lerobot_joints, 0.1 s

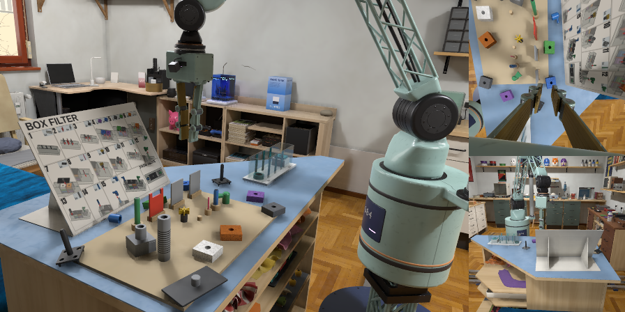R joints 6 29 107 -2 44 -51, 739 -85 202, -1 -2 -100, 72 -70 1, 27. Torso joints 31. Base. Camera 751 1013 465, -14 -95 -29, -99 13 6
{"j1.pos": 6.3, "j2.pos": 29.1, "j3.pos": 106.6, "j4.pos": -1.5, "j5.pos": 44.5, "j6.pos": -51.1, "grip.pos": 15, "t1.pos": 31.0, "forward.pos": 0.0, "left.pos": 0.0, "turn_left.pos": 0.0}

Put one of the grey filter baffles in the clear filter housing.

{"j1.pos": 2.3, "j2.pos": 30.2, "j3.pos": 105.9, "j4.pos": -0.2, "j5.pos": 43.8, "j6.pos": -52.5, "grip.pos": 15, "t1.pos": 31.0, "forward.pos": 0.0, "left.pos": 0.1, "turn_left.pos": 0.0}
